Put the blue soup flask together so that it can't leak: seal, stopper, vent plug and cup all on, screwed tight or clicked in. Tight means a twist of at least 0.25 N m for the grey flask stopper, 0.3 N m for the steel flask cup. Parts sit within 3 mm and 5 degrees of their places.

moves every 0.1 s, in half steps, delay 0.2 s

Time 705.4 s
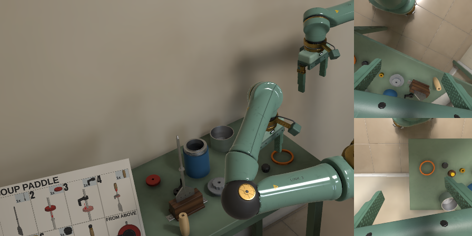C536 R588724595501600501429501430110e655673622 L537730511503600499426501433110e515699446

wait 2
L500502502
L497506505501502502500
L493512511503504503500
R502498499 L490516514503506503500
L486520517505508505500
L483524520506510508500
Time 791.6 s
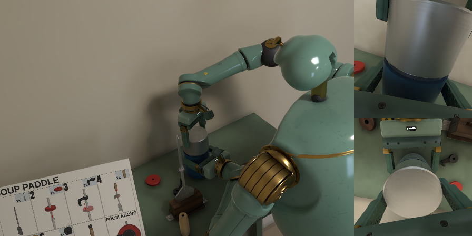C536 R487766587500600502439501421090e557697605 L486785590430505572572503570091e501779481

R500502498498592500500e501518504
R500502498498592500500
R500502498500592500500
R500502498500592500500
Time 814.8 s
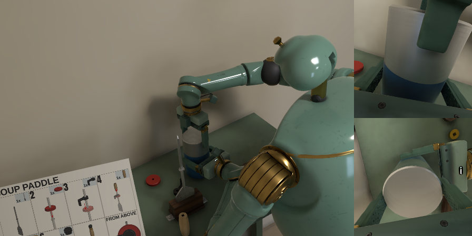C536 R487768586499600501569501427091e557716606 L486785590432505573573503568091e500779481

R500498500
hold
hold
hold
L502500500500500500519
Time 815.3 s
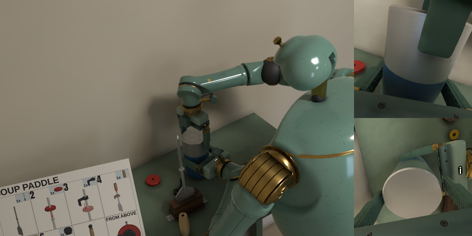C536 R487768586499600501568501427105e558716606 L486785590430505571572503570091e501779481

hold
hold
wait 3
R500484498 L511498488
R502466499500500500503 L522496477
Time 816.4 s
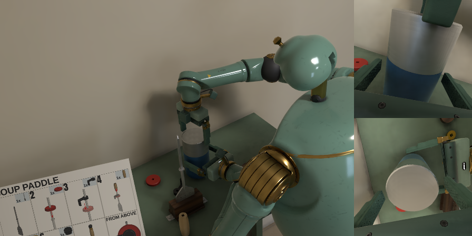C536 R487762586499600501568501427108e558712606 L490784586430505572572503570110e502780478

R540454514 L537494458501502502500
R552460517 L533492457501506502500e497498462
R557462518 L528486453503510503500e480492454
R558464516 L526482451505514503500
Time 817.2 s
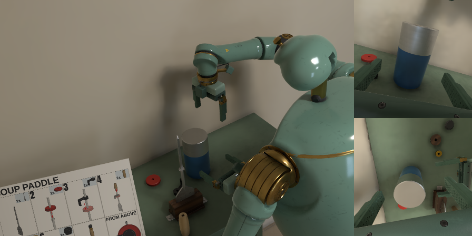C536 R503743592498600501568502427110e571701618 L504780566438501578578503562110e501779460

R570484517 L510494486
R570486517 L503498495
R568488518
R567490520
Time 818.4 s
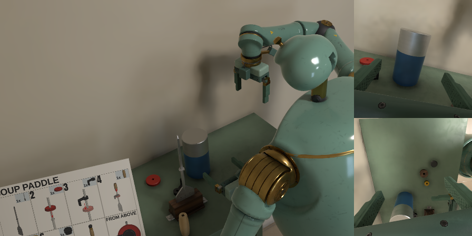C536 R539736602498600501569502427110e604699632 L507778560444497583583503556110e498777453

hold
hold
hold
hold
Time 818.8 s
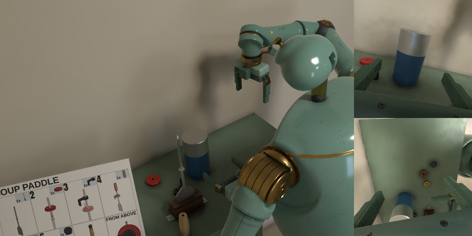C536 R539736602499600501568501427110e604699632 L507778560444497583583503556110e498777453

hold
hold
hold
hold
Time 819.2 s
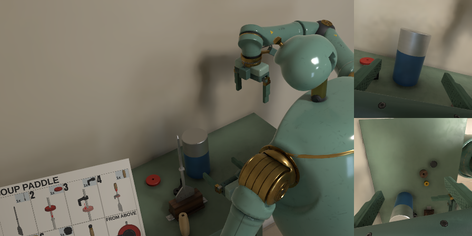C536 R539736602499600501568501427110e604699632 L507778560444497583583503556110e498777453

done
